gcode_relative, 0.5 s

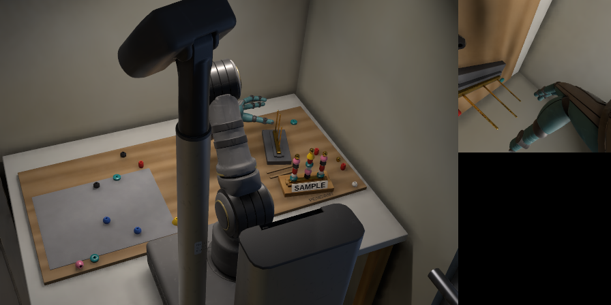R 454 -245 152, -22 -96 -17, 97 -21 -7, 81, tips 13 -10 103, 19 89 104, 5 89 105. Base. Camera -686 390 1160, 67 -31 -67, -38 -92 5

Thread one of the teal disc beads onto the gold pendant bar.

G91 G1 X-15.4 Y-24.6 Z28.6 A6.7 B-0.7 C-11.0 S44.0
M100 (thumb) 0.4 15.7 0.8
M100 (index) 0.3 -17.1 0.6
M100 (middle) -0.1 -19.4 0.0
